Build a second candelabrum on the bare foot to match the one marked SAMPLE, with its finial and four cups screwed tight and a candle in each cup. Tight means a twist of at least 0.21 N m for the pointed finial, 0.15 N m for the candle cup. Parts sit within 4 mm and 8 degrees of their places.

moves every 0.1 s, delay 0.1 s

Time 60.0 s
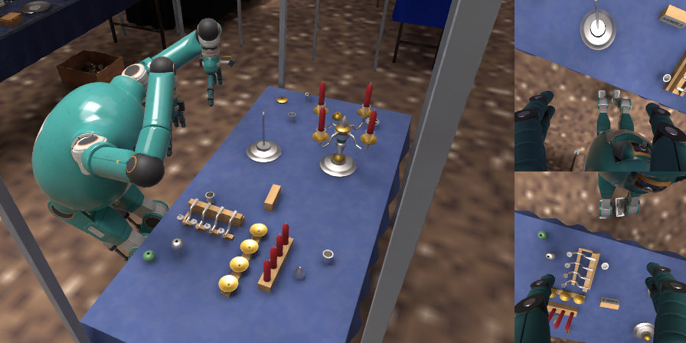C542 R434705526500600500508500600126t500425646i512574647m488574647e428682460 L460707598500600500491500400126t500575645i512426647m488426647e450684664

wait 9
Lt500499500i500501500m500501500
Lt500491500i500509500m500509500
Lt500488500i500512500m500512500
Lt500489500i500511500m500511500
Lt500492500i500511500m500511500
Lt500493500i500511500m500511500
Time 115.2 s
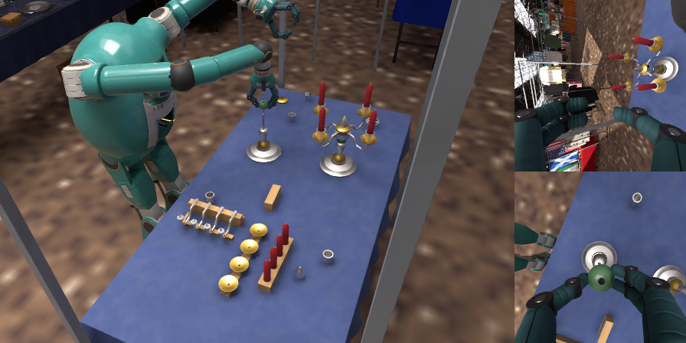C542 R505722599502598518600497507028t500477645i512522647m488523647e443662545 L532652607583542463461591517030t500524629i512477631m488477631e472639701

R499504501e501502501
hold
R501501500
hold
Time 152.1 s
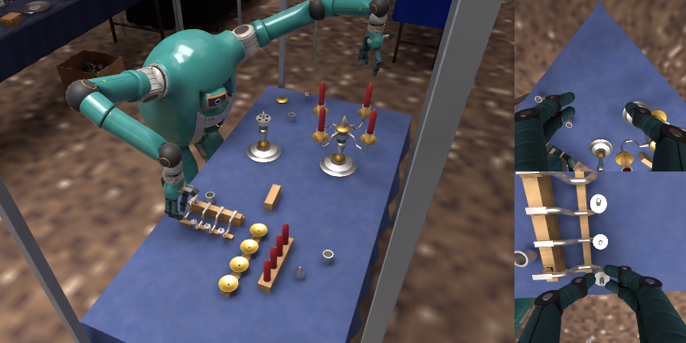C542 R436756494500600500461500408011t500485645i512513646m488514646e375664520 L609706638500600500530500404072t500545645i512456646m488456646e562668692

R500489501
R500493500
hold
R500498499
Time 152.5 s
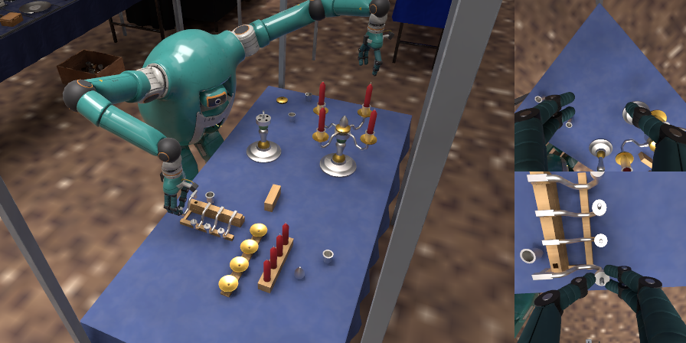C542 R436752495500600500461500408011t500485645i512513646m488514646e373664521 L609706638500600500530500404072t500545645i512456646m488456646e562668692

hold
hold
hold
R499489502500498500500 L495496498499500498500t500491500i500509500m500509500
R497477504500497500500 L489492495497500497500t500487500i500512500m500512500
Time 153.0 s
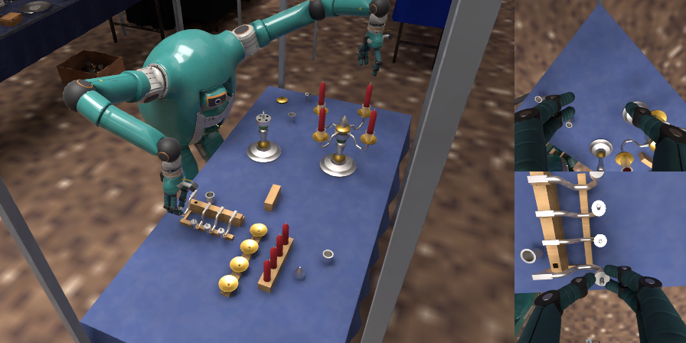C542 R436752494500600500461500408011t500485645i512513646m488514646e373664521 L609706638500600500530500404072t500545645i512456646m488456646e562668692

R496463506500495500500 L480485489494500494500t500488500i500512500m500512500
R495455507500493500500 L471479483492500492500t500488500i500512500m500512500
R495454508501493500500 L464475478490500490500i500508500m500508500e490491519
R495460506501494501500 L461474476489500489500t500494499i500505499m500505499
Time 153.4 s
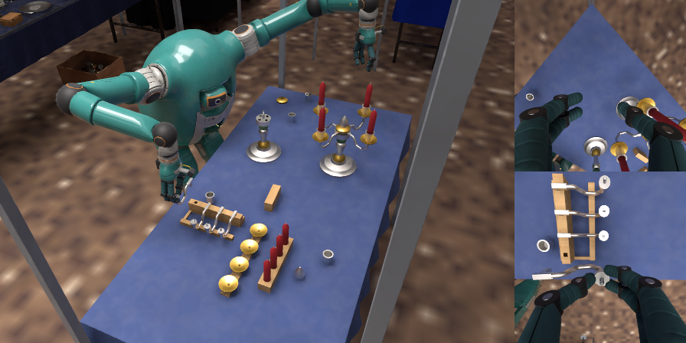C542 R435737497500600499468499405011t500485645i512513646m488513646e365669523 L601700633509599492529490405046t500532645i512469646m488468646e559667698

R497472504500496501500 L459476475488500489500t500498500i500502500m500502500
R498484503 L458482473488500489500t500497500i500502500m500502500
R499492501 L455487472489500489500t500488497i500509498m500509498
L454491472489500489500t500499500i500501500m500501500
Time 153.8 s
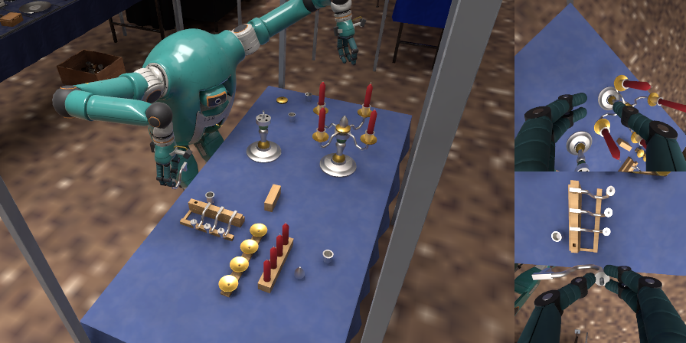C542 R433725499500600500473499404011t500485645i512513646m488513646e362670523 L584689622526593476526469408036t500526645i512474646m488474646e556664704

R500500500 L454492472488500489500t500490497i500508498m500508498
L455492473488500489500t500504502i500499502m500499502e501492490
L454491473488501489500t500496500i500503500m500503500e502489482
R500499500500499500500 L454490472489501489500t500506502i500497501m500497501e503485473
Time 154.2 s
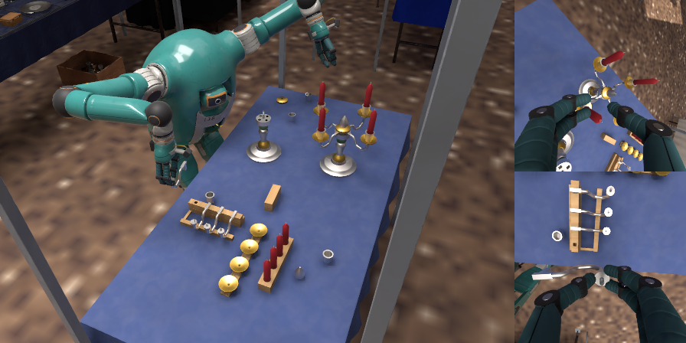C542 R433724499499600500473500404011t500485645i512513646m488513646e362670523 L565685609542582461519450415022t500518643i512480645m488480645e556661701

L454490471489500489500
L455490471488500489500i500498501
L456489473488500489500
L458487475489500489500
